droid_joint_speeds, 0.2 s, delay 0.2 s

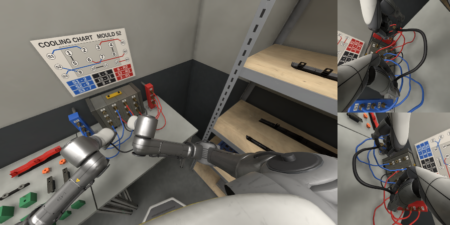R joints 30 13 -54 124 -3 -98 10, 529 4 196, 36 -29 -89, 68 74 3, 0, tips 18 39 122, 19 61 124, 7 48 69, -11 46 61. L joints 16 36 -42 138 6 -89 15, 508 180 168, 26 29 -92, -79 62 -3, 0, tips 18 -40 123, 19 -62 124, 7 -48 70, -11 -46 62. Torso joints 874. Base. Camera 131 -24 713, 65 -22 -73, -32 -95 0

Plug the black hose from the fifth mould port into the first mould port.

[0.17, 0.05, 0.13, -0.03, 0.33, 0.17, -0.22, 1.00, 0.005, 0.002, 0.000, 0.000, 0.000, 0.000, 0.000, 0.000, 0.000, 0.000, 0.000, 0.000, 0.15, 0.10, 0.11, -0.04, 0.34, 0.09, -0.17, 1.00, 0.000, 0.000, 0.000, 0.000, 0.000, 0.000, 0.000, 0.000, 0.000, 0.000, 0.000, 0.000, 0.000, 0.000, 0.000, 0.00]
